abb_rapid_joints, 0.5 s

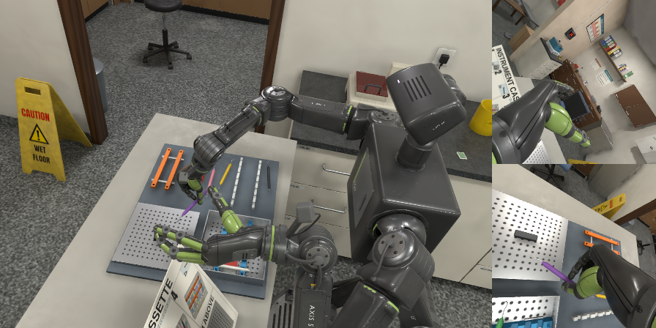R joints 87 16 -89 79 66 -89 86, 550 -41 964, -26 8 -96, 89 -37 -27, 1, tips 20 22 126, 19 40 116, 6 35 72, -9 33 68, -19 34 62. L joints 45 50 5 137 36 -87 127, 469 303 1334, 83 -56 3, -56 -82 10, 96, tips 15 12 123, 21 -106 124, 4 -106 125, -13 -107 122, -28 -104 102. Torso joints 443. Base. Camera 355 696 1839, 5 -72 -69, -98 -15 9
T_ROB_R: MoveAbsJ [87.1,15.6,-89.2,78.9,65.9,-89.3,85.7], vmax, fine, tool0;
T_ROB_R: g_MoveTo 1.0;
T_ROB_R: Set_thumb [19.6,22.0,125.6];
T_ROB_R: Set_index [19.4,40.4,115.5];
T_ROB_R: Set_middle [6.0,35.5,71.8];
T_ROB_R: Set_ring [-9.2,33.2,67.8];
T_ROB_R: Set_little [-19.3,33.9,61.7];
T_ROB_L: MoveAbsJ [45.0,50.0,5.4,137.1,36.0,-86.6,127.3], vmax, fine, tool0;
T_ROB_L: g_MoveTo 96.0;
T_ROB_L: Set_thumb [15.0,12.0,123.1];
T_ROB_L: Set_index [21.1,-105.6,124.2];
T_ROB_L: Set_middle [4.0,-106.2,125.3];
T_ROB_L: Set_ring [-12.6,-106.9,121.5];
T_ROB_L: Set_little [-28.2,-104.4,102.2];
Set_torso [442.8];
Set_base [0.0,0.0,0.0];

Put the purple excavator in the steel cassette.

T_ROB_R: MoveAbsJ [88.8,19.7,-91.7,91.9,63.9,-79.5,68.7], vmax, fine, tool0;
T_ROB_R: g_MoveTo 0.0;
T_ROB_R: Set_thumb [20.2,26.5,124.9];
T_ROB_R: Set_index [20.1,37.3,113.6];
T_ROB_R: Set_middle [6.1,35.4,72.4];
T_ROB_R: Set_ring [-9.5,33.7,66.5];
T_ROB_R: Set_little [-18.5,34.2,61.8];
T_ROB_L: MoveAbsJ [46.5,50.2,4.7,136.6,36.4,-87.1,127.4], vmax, fine, tool0;
Set_torso [438.0];
Set_base [0.1,0.0,0.0];
